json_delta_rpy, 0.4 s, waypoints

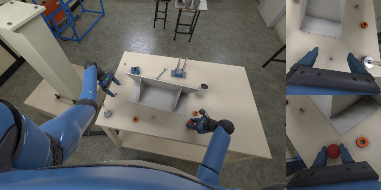R 450 -227 31, 30 49 -82, 85 -53 0, 42. L 583 303 74, -6 -56 -82, -100 9 1, 94. Base. Head 11 57. Camera 99 13 833, 53 10 -84, 19 -98 0

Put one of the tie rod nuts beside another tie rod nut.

{"right": {"position": {"x": 0.2, "y": -0.4, "z": 36.8}, "rotation": {"roll": 0.0, "pitch": -0.1, "yaw": 0.0}, "grip": 0.35}, "left": {"position": {"x": 10.2, "y": 3.6, "z": -12.0}, "rotation": {"roll": 2.6, "pitch": -1.0, "yaw": 39.1}}}
